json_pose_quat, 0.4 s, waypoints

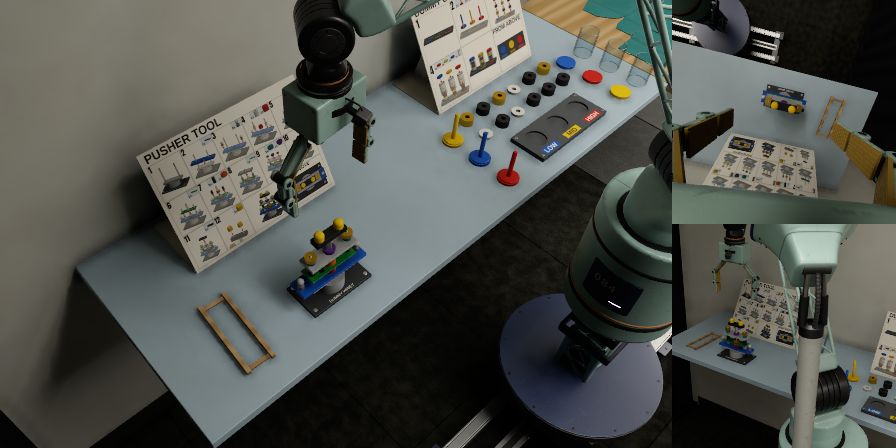R 654 -421 323, 0 0 -100, 100 9 0, 176. Base. Camera 1187 209 1197, -42 -48 -77, -75 66 0
{"arm": {"position": [0.654, -0.421, 0.323], "rotation": [0.001, 0.673, 0.739, -0.001], "gripper": 0.176}, "base": [0.000, 0.000, 0.000]}

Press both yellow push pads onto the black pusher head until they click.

{"done": true}
